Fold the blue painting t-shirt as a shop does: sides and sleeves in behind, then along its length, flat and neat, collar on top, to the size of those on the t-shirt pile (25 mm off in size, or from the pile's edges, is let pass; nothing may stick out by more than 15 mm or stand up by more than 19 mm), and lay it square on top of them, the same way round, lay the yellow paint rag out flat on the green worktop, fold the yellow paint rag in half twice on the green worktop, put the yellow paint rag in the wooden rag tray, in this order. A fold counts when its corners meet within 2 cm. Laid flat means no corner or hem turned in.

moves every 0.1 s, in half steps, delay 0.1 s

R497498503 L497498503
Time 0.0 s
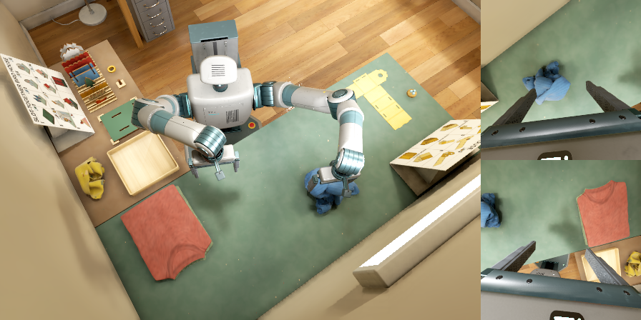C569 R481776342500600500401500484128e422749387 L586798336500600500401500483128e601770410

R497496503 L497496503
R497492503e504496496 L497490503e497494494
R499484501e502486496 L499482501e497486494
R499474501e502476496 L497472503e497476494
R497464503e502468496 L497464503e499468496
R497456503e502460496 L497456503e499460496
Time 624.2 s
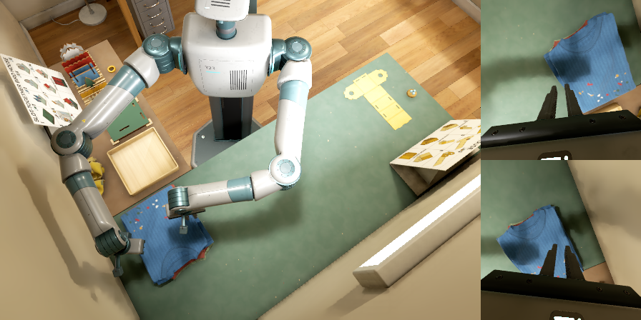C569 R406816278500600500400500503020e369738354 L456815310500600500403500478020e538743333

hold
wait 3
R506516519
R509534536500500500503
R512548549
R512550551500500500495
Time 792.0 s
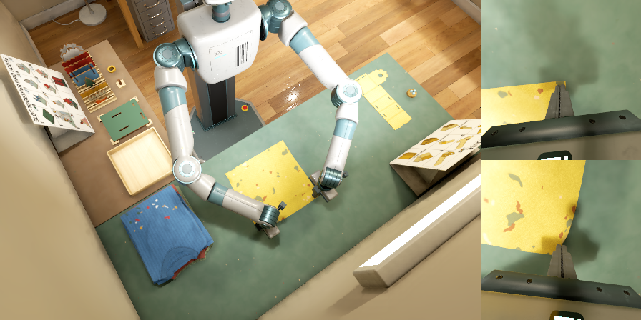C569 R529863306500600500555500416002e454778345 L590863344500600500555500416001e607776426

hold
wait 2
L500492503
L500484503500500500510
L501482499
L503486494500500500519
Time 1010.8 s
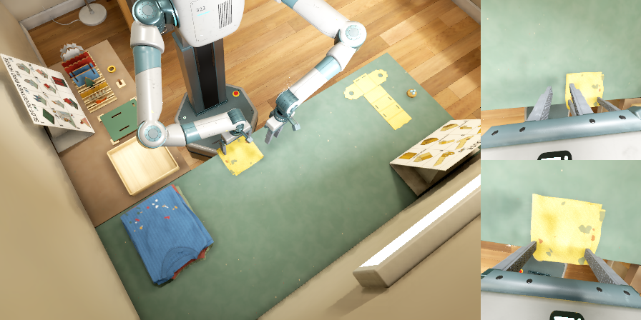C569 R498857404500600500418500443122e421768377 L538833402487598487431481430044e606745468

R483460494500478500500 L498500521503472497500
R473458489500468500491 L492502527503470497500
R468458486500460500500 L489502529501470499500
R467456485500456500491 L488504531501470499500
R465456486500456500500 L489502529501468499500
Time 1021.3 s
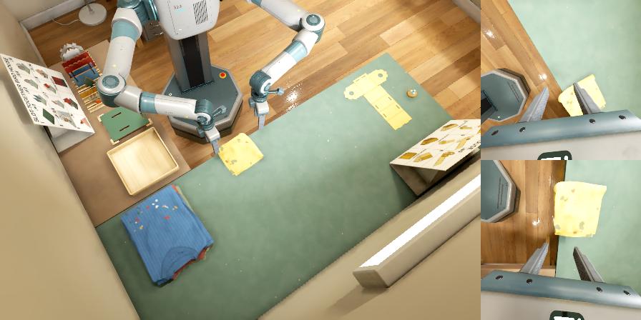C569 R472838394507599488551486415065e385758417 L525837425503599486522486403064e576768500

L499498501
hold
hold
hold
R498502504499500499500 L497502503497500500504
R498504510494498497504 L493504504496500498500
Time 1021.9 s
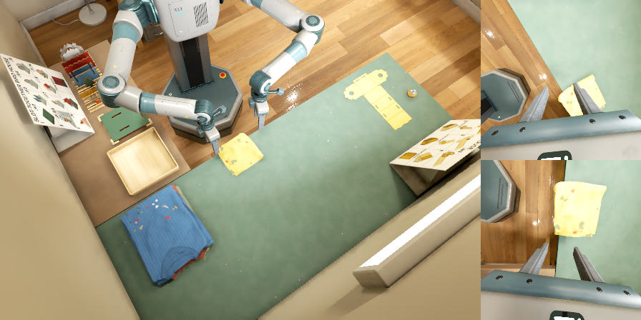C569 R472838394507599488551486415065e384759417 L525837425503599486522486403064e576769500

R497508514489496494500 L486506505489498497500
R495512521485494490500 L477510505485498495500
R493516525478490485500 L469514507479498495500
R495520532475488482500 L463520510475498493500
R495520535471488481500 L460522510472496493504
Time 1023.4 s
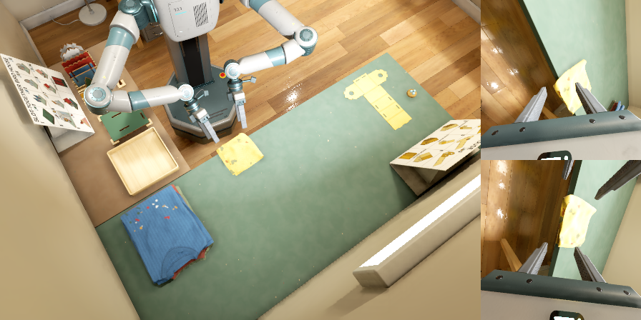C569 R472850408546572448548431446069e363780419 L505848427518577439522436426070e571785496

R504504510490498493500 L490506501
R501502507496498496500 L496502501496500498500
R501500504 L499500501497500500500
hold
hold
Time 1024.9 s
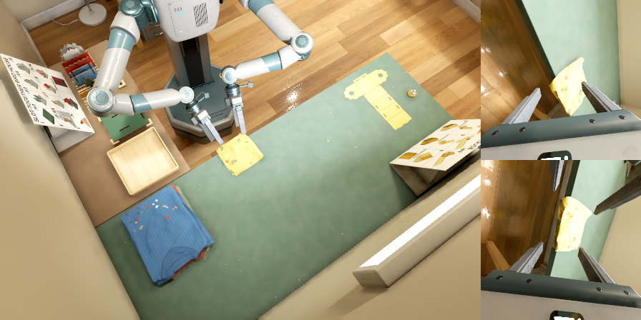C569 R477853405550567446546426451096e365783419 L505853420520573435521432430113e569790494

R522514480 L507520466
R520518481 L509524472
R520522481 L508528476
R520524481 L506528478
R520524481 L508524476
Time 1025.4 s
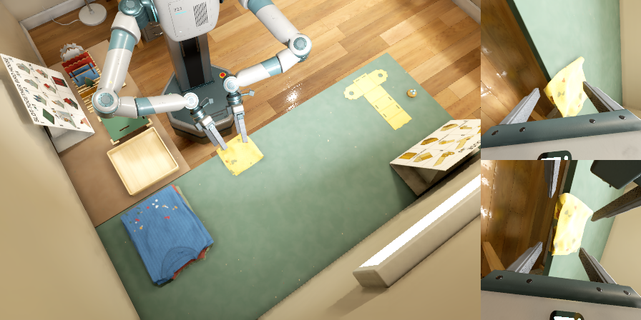C569 R482857400551567446546426451096e369786418 L506859413520573435521432430112e567792493

R520522481 L506522478
R519520482 L506522480
R516516485 L505520485
R513514491 L505516487
R507508493 L506510492
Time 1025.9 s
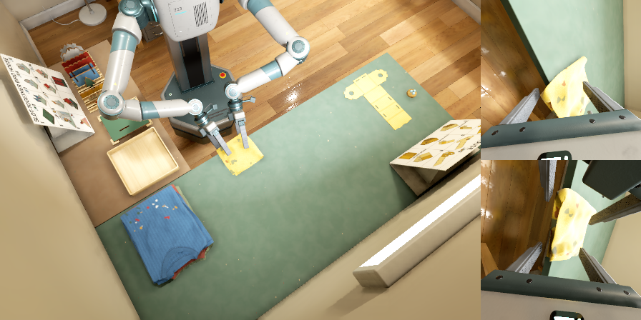C569 R486862396551567446546426451096e373789418 L508864408520573435521432430112e566794493

R506506497 L503506494
L501502499
R501500501
hold
hold
R497494503497500500494 L498494504500500500492
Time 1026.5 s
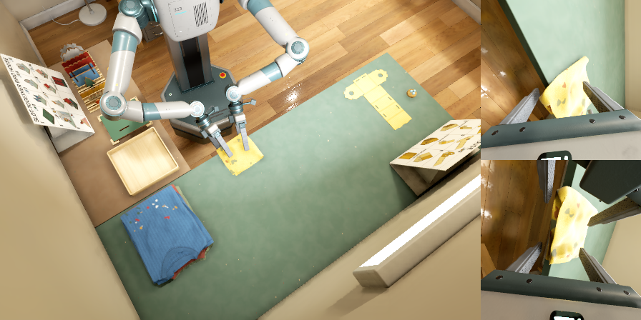C569 R487863395551567446546426451096e374789418 L508865407520573435521432430112e566795493

R496492504497500500487e504492499 L498490507500500500484
R494490505 L498486507
R496488507500500500494 L497486508500500500493
R496490507 L498486510
R496490507500500500494 L498486510500500500492
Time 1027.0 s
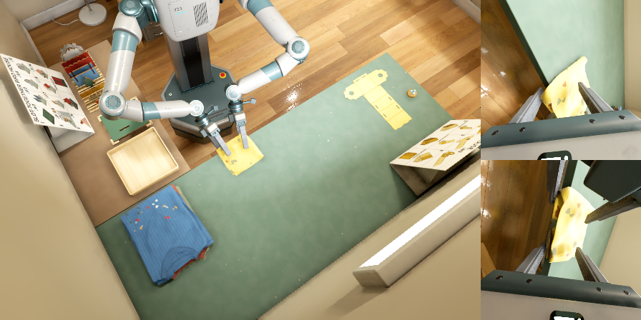C569 R486862395551567446546426451077e373788418 L508863408520573435521432430089e566794493

R496490504 L498486510
R496490504500500500494 L498488510500500500492
R497490506 L497488511
R496490507500500500494 L498488510500500500492
R496490507 L498486510
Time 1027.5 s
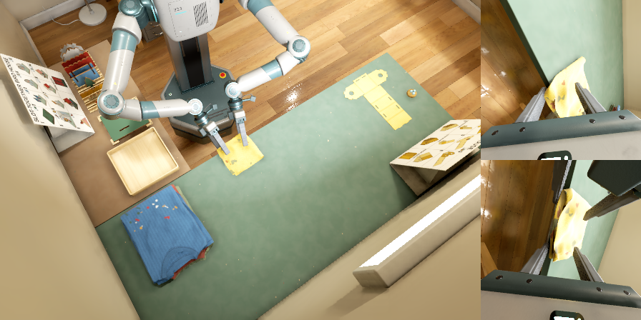C569 R485860396551567446546426451058e372787418 L508861410520573435521432430065e567793493

R496488507500500500494 L497486508500500500493
R497490506 L497486508
R497490506500500500494 L498488510499500499492
R497492506 L498486510
R497490506500500500496 L498486510500500500495
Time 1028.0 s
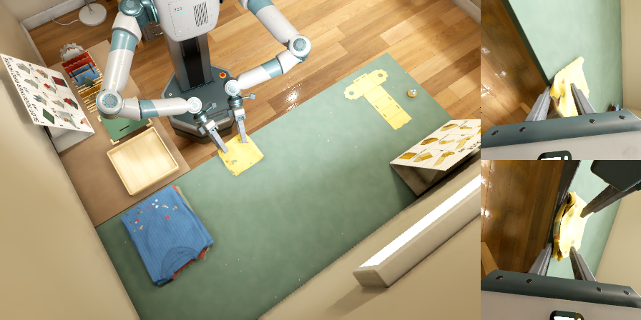C569 R484858397551567446546426451046e371786418 L507859412520573435521432430050e567792494

L500488506
R500492500500500500497 L501492504500500500496
R501492499 L501494501
R502492496500500500497 L503494500500500500495
R503492497 L503494497
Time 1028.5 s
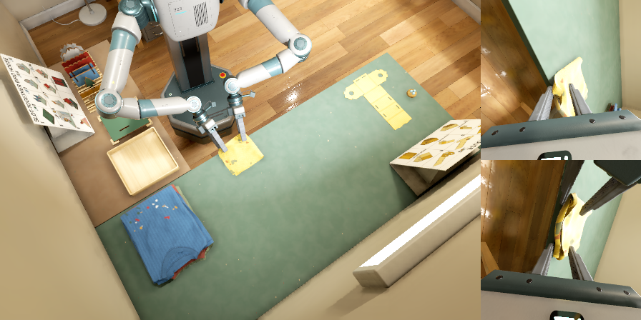C569 R484857397551567446546426451036e371785418 L507857412520573435521432430036e568791494

R503492497 L503494497
hold
hold
L500498503
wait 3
R500502500510502505500
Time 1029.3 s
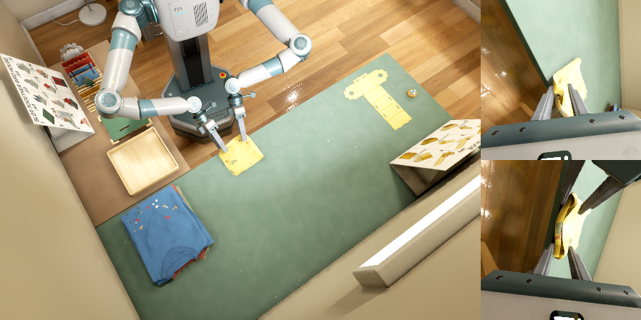C569 R484856396551567446546426451036e371784418 L507856412520573435521432430036e568790494

R501504499519504509500
R501504499527504511500
R501504501531504512500
R500504500531504512500
R500504500531504512500
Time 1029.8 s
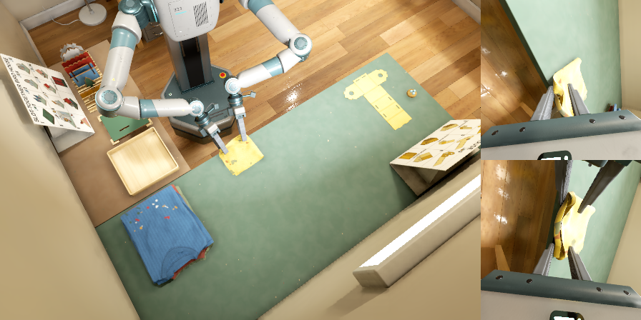C569 R485858396544579458549439437036e375777417 L507856412520573435521432430036e568790494

R499504501531502512500
R500502503531502512504
R500502503532504511500
R500502500529504511497e531480498 Le500502500
R500500500529504511500
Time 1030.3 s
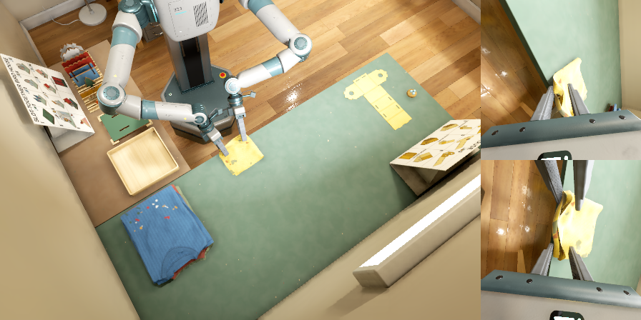C569 R485859395536590477552460424037e379772416 L507856412520573435521432430036e568790494

R501500501529504511495 L500498503499500501494
R500498503
R498500504511500503493 L498500504500500500494
R496500507 L500500506
R496500504500500500494 L498502507500500500494
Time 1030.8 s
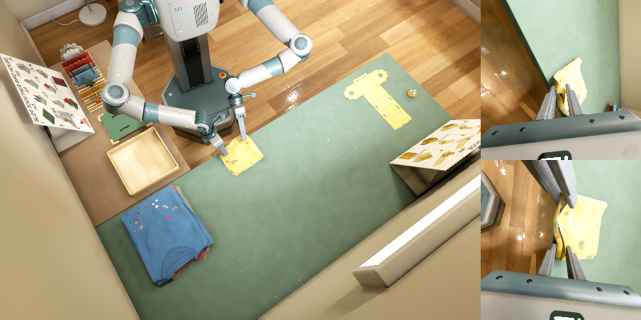C569 R484859396531594489552473419025e383771416 L507857412520573435521432430024e568791494

R497500506
R497500506499500501494 L500502506500500500494
L498502504
R498498504500500500495 L498502504499500499496
R498498504 L497502506
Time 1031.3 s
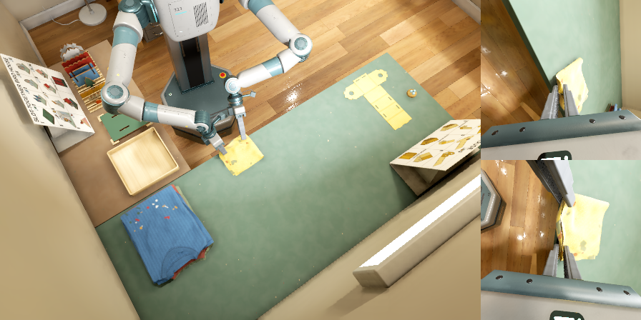C569 R484860396531594488552473419007e382771416 L507857413520573435521432430007e568791494

R497498506500500500495 L498502507500500500495
hold
R497502506 L500502506
Le501496501
R498502504
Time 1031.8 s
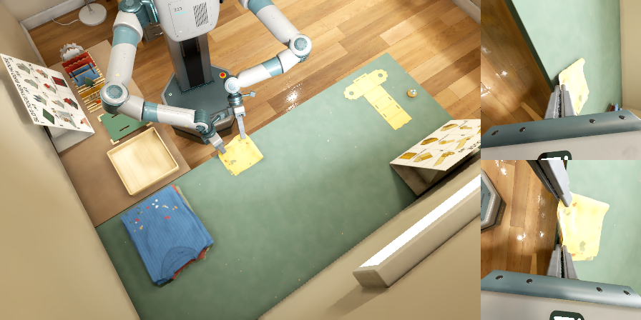C569 R484860397531594488552473419004e382771416 L507858414520573435521432430003e568792494

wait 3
R500498503
L500496500501500501500
R500494503 L500492500503498503500
R500492503501500501500 L503488500505498506500
R500486503503502503500 L503486500508496509500
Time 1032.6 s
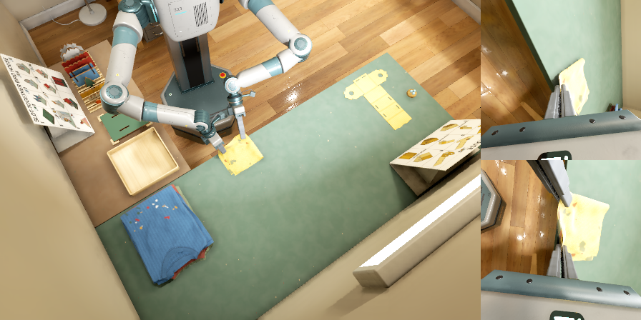C569 R484859397531594488552473419004e382770416 L507858413519574436523433429003e568791494

R501482501 L504484499511496509500
R503478500504502502500 L504480499512496510500
R503474500504500502500 L504476499514494512500
R504470499504500502500 L504472499515494513500
R504466499503500503500 L503466497516494515500
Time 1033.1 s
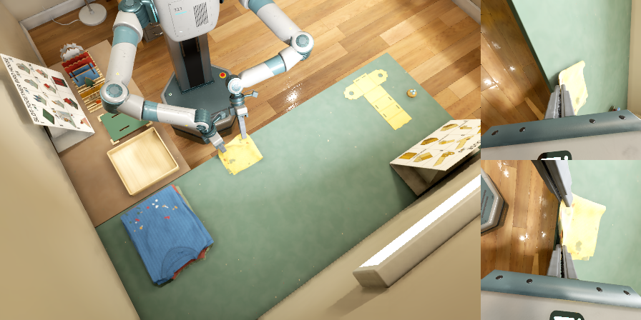C569 R484855396529595491552476418003e383768416 L508854413516581443530441425003e569786494

R504464496503500503500 L503464494516494515500
R506460495503502503500e515480502 L505462490515494513500e500468497
R506458492503502503500 L506460489515494513500
R507456490504502502500 L506458489515494513500
R507456490504500502500 L507456490515494513500
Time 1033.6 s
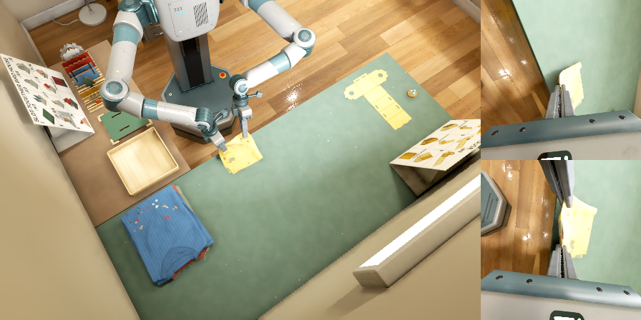C569 R485847395527596493552479417003e385764416 L509847411509588454539454420003e570780494

R509454489504500502500 L509454489514494515500
R507454490503500503500 L509454489515494513500
R507452490503500503500 L510454488515494513500
R509452489504502504500e525478504 L510454488515494513500
R508450485 L512454486515492513500
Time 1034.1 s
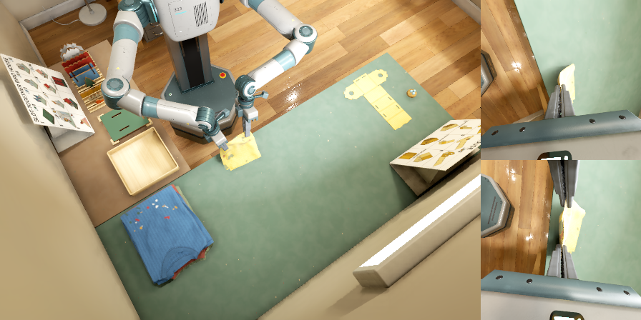C569 R487838392526596495552482417003e388760417 L511837408502593465546468417003e569774493

R510450485503502503500 L513454488515492513500
R510450485503500503500 L513450485515494513500
R510450485503500503500 L512450486515494513500
R510448488503500503500 L509450489514494512500
R509448492 L507450490508496509500
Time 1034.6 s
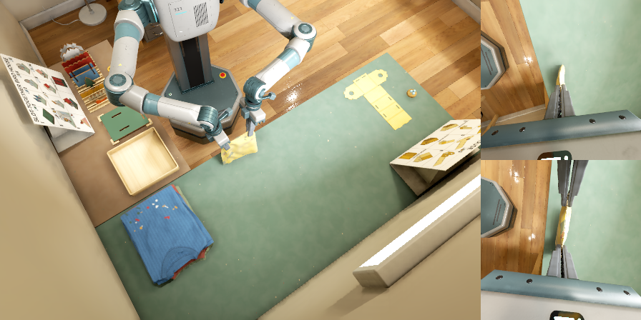C569 R489828388524597498552485416003e393755418 L514827404494597476553483417003e566769490

R506450495e520478506 L509450492
R503454494 L506452495
R503460497 L503458497
R501468499 L501464499
R501474499 L500472500
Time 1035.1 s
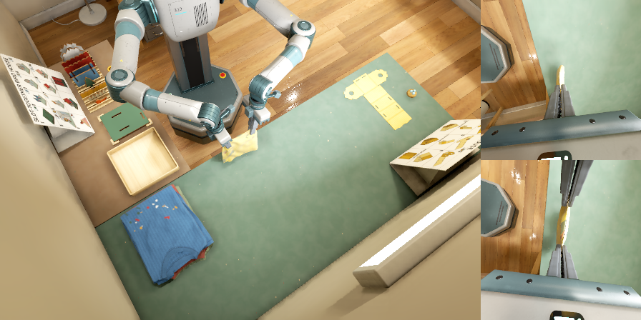C569 R491818387523597498552486416003e395751419 L515818403491597478554486417003e565765490

R500480500 L500480500
R501486501 L500486500
hold
hold
hold
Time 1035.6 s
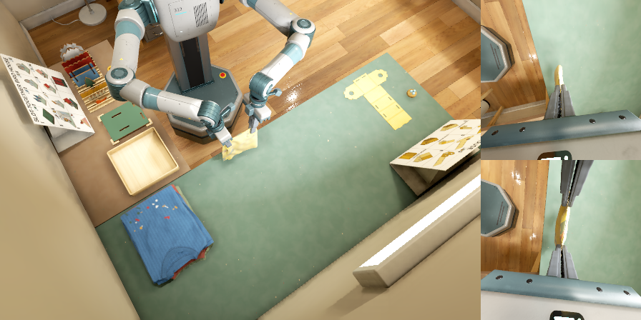C569 R491815386523597498552486416003e396750419 L515814402491597478554486417003e564763489

R499498501
hold
L497498503
hold
hold
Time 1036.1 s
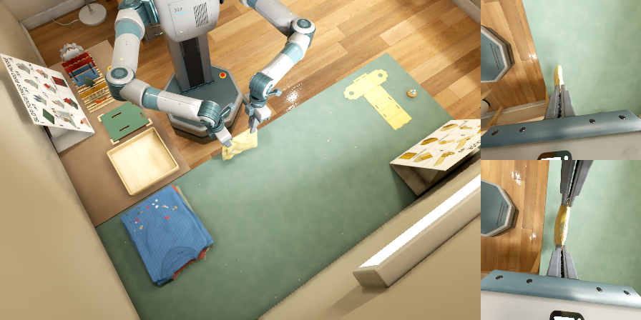C569 R491815386523597498552486416003e396750419 L515814402491597478554486417003e564763489

hold
hold
hold
hold
hold
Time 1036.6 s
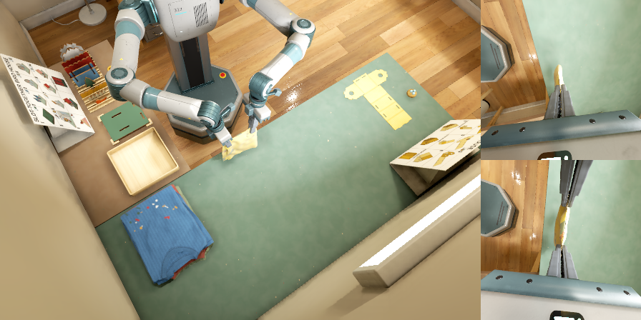C569 R491815386523597498552486416003e396750419 L515814402491597478554486417003e564763489

hold
hold
hold
hold
hold
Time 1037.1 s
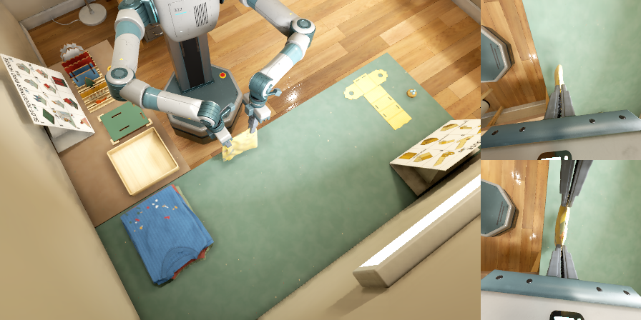C569 R491815386523597498552486416003e396750419 L515814402491597478554486417003e564763489

hold
hold
R500492503e508498500 L500492503e494492497
R500480503e508486500 L500480503e494480497
R500464503e508470500 L500464503e494466497
R500446503e508458500 L498448504e493456496
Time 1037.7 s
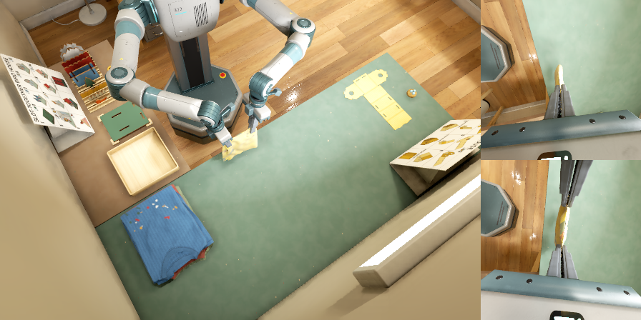C569 R491813386523597498552486416003e396747419 L515813402491597478554486417003e564760489

R500442503e508454500 L498442504e495452494
R500442503e507454499 L500442503e495450494
R499444501e507452499 L499444501e495450494
R499442501e507450499 L499442501e495448494
R497442503e507448499 L499440501e495446494
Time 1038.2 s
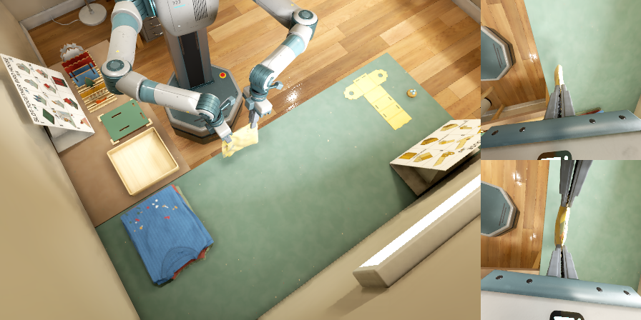C569 R491800386523597498552486416003e396735419 L515800402491597478554486417003e564749489

R498442504e507448499 L500442503e496446496
R498446504e507450499 L500446503e496448496
R500458503e507458499 L500458503e497456497
R500476503
L500490503
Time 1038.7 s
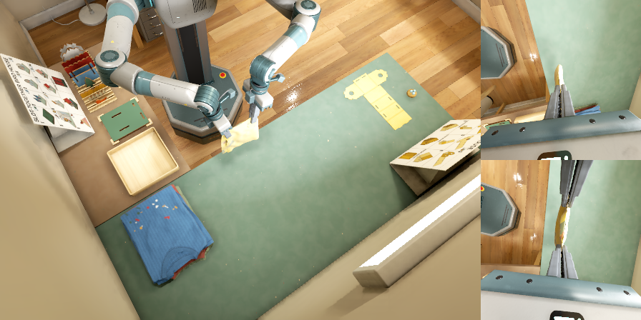C569 R491791386523597498552486416003e396725419 L515790402491597478554486417003e564738489

R499496501501500499500
hold
hold
hold
hold
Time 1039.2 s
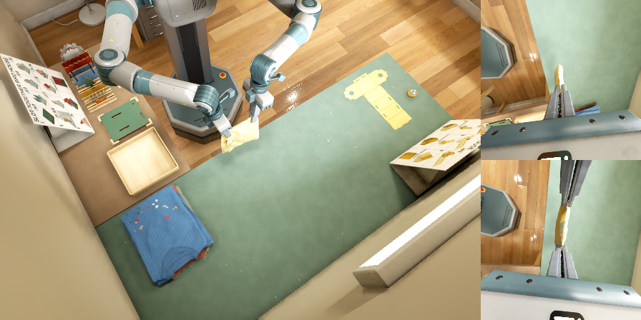C569 R491790386524597499552486416003e395725419 L515790402491597478554486417003e564738489

hold
B501502496
B503505488
B506510479
R501498501 B508513471
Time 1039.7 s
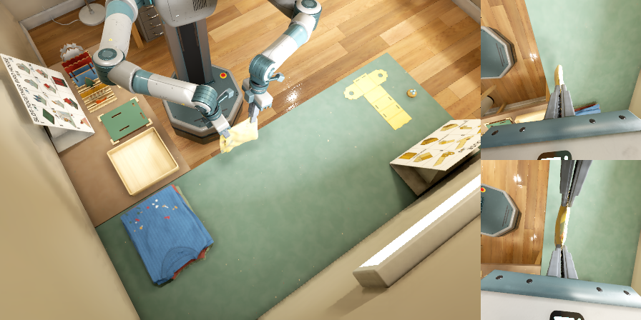C569 R488790385524597498550486414003e393725420 L513789400491597478552486416003e564738485

B510517462
B513520455
B515524447
B517526441
B519528435
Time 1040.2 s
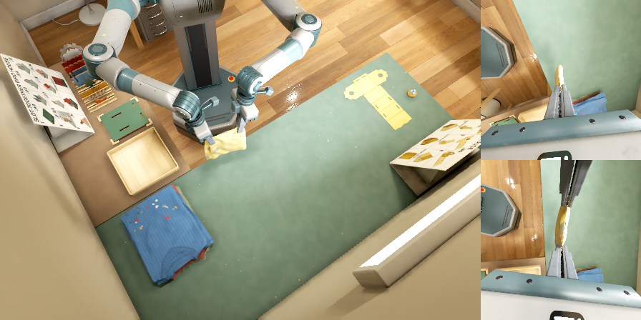C569 R471790376523597494535486407003e382725427 L497789387487597480538486409003e561738461

B521530430
B522533425
B523534421
B524535419
B524536417
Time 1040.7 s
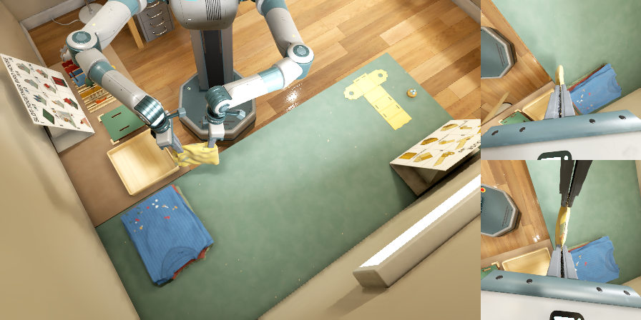C569 R438790368521597488509486401003e366725442 L467789372482597484512486402003e548738424

B524536416
B525536416
B525535418
B523535420
B522533423
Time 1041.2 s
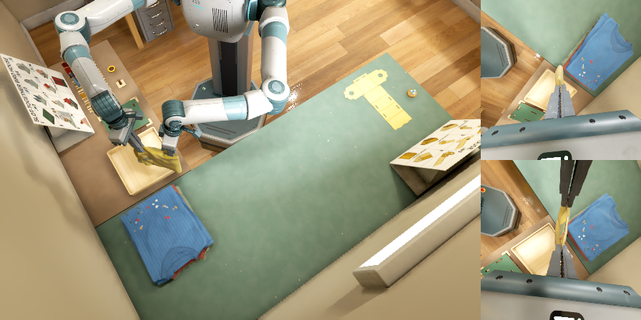C569 R401790371516597483478486403003e355725463 L429789365478597490481486403003e522738390

B521532426
B520530431
B518528437
B517525443
B514522450
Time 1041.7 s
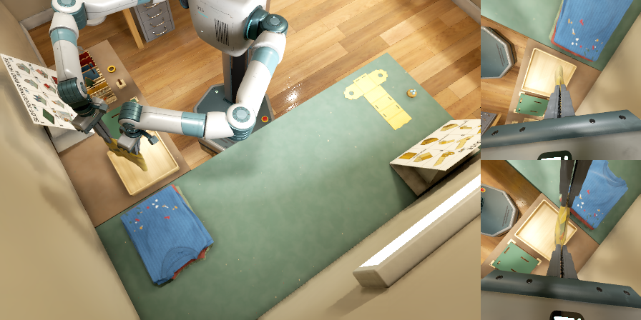C569 R371790381511597479454486412003e350725482 L397789369477597496457486411003e495737370

B512519457
B510515465
B507512473
B504508482
B502504491
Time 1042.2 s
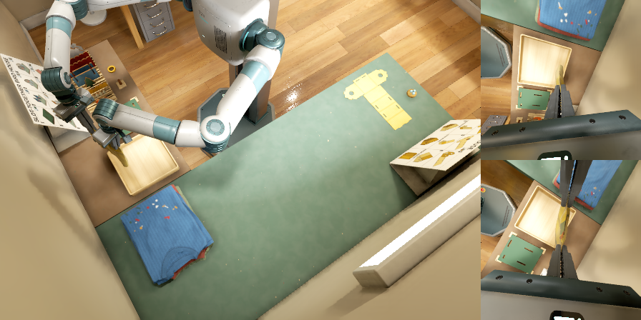C569 R357790390508597478443487419003e350725491 L381790374476597499445486418003e480737363

hold
hold
hold
hold
hold
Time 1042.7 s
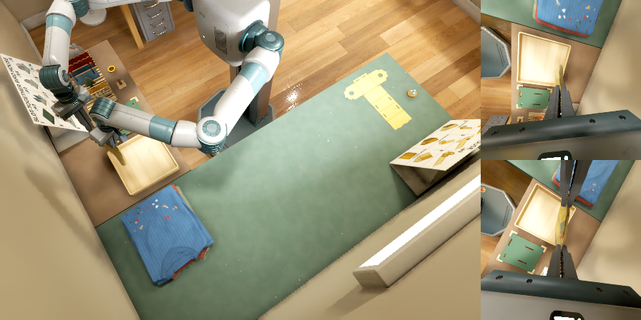C569 R356790391508597478442486420003e350725491 L380789374476597500444486418003e479737362

hold
hold
hold
hold
hold
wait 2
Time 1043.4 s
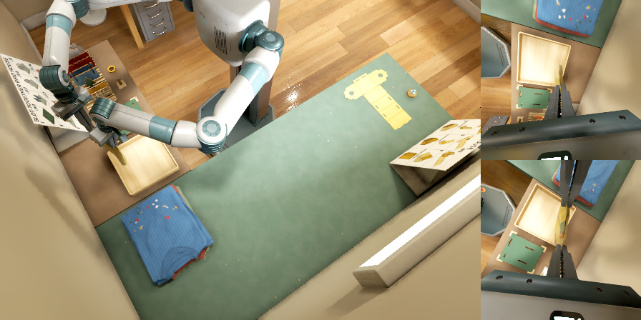C569 R356790391508597478442486420003e350725491 L380789374476597500444486418003e480738362

L503500500
R503502500500502500500 L503502497500502500500
R504506499500504500500 L503506494500504500500
R506512497500508500500 L503510492500506500500
R507516496500510500500 L503518489500510500500
R510520496500512500500 L505522487500512500500
R512526495500514500500 L503528483500514500500
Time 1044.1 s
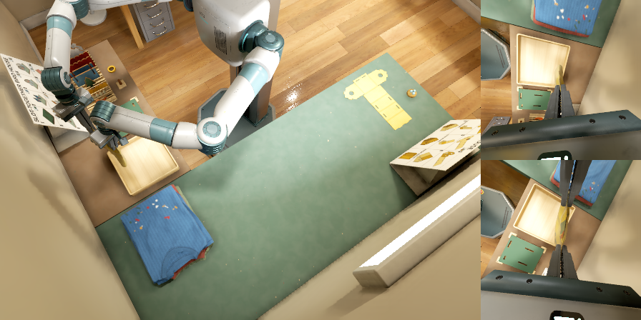C569 R357793390507597478438487422003e350726491 L380792372476597501441486420003e480740362

R512530492500516500500 L502532482500516500500
R513534491500518500500 L502536479500518500500
R513536491500518500500 L501536477500518500500
R513538491499518501500 L501538477499518501500
R513538491499518501500e508514482 L499540479499518501500
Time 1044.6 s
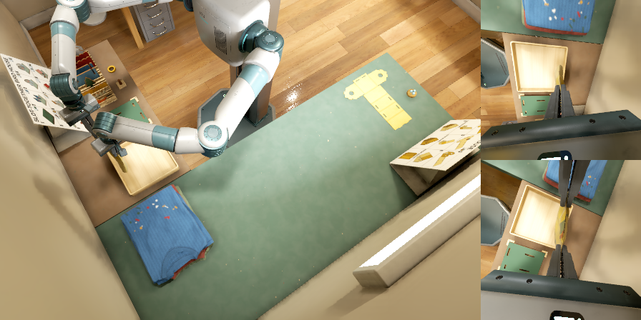C569 R359800388504597477429487431003e351729488 L380800368477597504432487428003e481745361

R510540490500518500500 L498542477499518501500
R509542492500518500500 L497544476500518500500
R507546490500518500500 L497548476500518500500
R509550489500518500500 L495548477500516500500
R509550489500518500500 L495548480499516501500
